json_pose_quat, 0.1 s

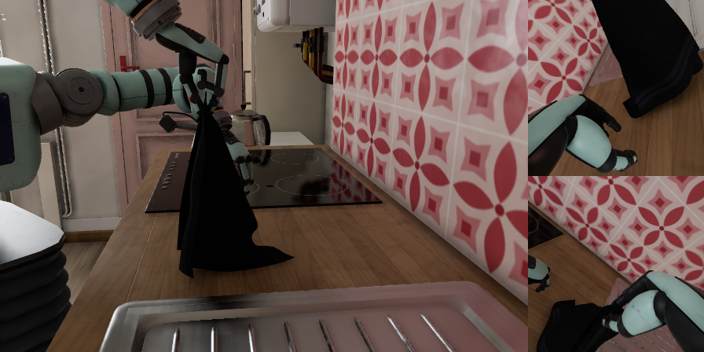R 512 192 253, -7 9 -99, 77 63 0, 0, tips 13 33 104, 14 44 105, 5 38 52. L 440 320 83, 1 -3 -100, -100 -3 -1, 19, tips 13 -17 105, 13 -61 106, 5 -37 62. Camera 955 -234 323, -60 75 -27, 78 62 0
{"right": {"position": [0.512, 0.192, 0.253], "rotation": [0.053, -0.427, -0.902, -0.024], "gripper": 0.000, "thumb": [0.013, 0.033, 0.104], "index": [0.014, 0.044, 0.105], "middle": [0.005, 0.038, 0.052]}, "left": {"position": [0.440, 0.320, 0.083], "rotation": [0.008, 0.719, -0.695, 0.016], "gripper": 0.019, "thumb": [0.013, -0.017, 0.105], "index": [0.013, -0.061, 0.106], "middle": [0.005, -0.037, 0.062]}}

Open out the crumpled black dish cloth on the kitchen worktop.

{"right": {"position": [0.520, 0.190, 0.255], "rotation": [0.076, -0.438, -0.895, -0.038], "thumb": [0.015, 0.056, 0.093], "index": [0.018, 0.023, 0.094]}, "left": {"position": [0.436, 0.282, 0.079], "rotation": [-0.043, 0.720, -0.691, -0.044], "gripper": 0.020, "index": [0.012, -0.062, 0.106]}}
